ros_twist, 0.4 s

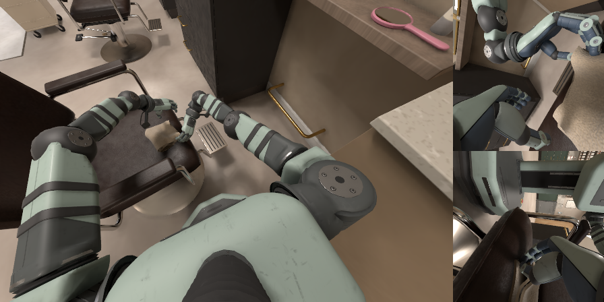R 536 9 5, 11 70 -70, -95 28 14, 0, tips 14 37 100, 17 48 103, 3 52 104, -10 51 102. L 665 25 51, 30 2 -95, -10 100 -1, 66, tips 13 0 104, 17 -78 106, 3 -78 105, -11 -79 102. Camera 110 -26 632, 39 -19 -90, -43 -90 0

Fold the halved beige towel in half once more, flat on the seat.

right_twist: {linear: {x: 0.000, y: 0.000, z: 0.000}, angular: {x: 0.00, y: 0.00, z: 0.00}}
right_gripper: {position: 0.008}
right_thumb: {thumb_x: -0.002, thumb_y: -0.017, thumb_z: 0.007}
right_index: {index_x: 0.000, index_y: 0.008, index_z: 0.003}
right_middle: {middle_x: 0.000, middle_y: 0.001, middle_z: 0.003}
right_ring: {ring_x: 0.000, ring_y: -0.003, ring_z: 0.000}
left_twist: {linear: {x: 0.000, y: 0.000, z: 0.000}, angular: {x: 0.00, y: 0.00, z: 0.00}}
left_gripper: {position: 0.066}
left_thumb: {thumb_x: 0.000, thumb_y: 0.000, thumb_z: 0.000}
left_index: {index_x: 0.000, index_y: 0.000, index_z: 0.000}
left_middle: {middle_x: 0.000, middle_y: 0.000, middle_z: 0.000}
left_ring: {ring_x: 0.000, ring_y: 0.000, ring_z: 0.000}
